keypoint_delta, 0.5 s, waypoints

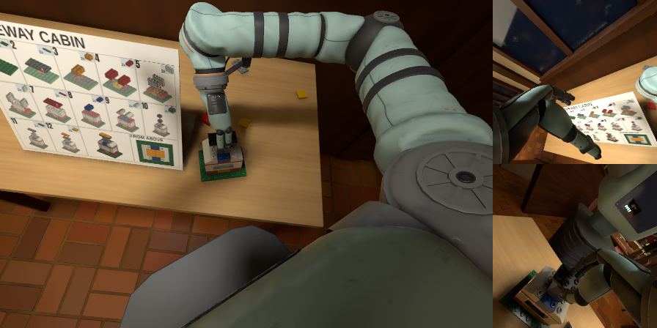R -7 422 253, 3 100 -3, 18 -4 -98, 27, tips 13 18 104, 18 58 105, 3 58 105. L -185 89 246, 0 100 0, 49 0 -87, 81, tips 13 10 103, 18 -89 104, 3 -90 105. Base. Head -30 55. Camera 1268, 10 91 41, 99 -11 0

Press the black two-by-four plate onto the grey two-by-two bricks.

R500501500498501510502501490t500493500i500507500m500506500 L500500500 B500500500 E501500
